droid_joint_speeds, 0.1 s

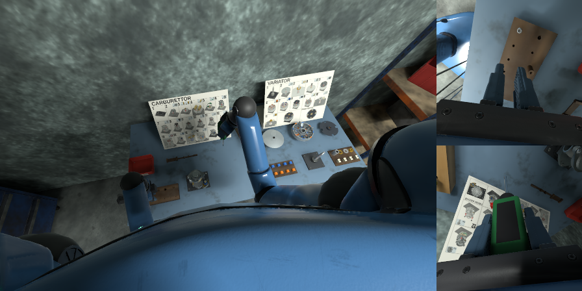R joints -8 7 122 11 -112 -27, 483 -120 288, 24 21 -95, -65 76 0, 46. L joints 11 -18 113 -1 -97 -93, 305 267 97, -5 1 -100, 99 16 -5, 19. Torso joints 844. Base. Camera 93 -12 930, 45 -9 -89, -20 -98 0

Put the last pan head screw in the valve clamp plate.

[0.00, 0.00, 0.00, 0.00, 0.00, 0.00, 0.66, 0.74, 0.11, -0.25, 0.11, 0.20, -1.11, 0.80, 0.000, 0.000, 0.000, 0.00]
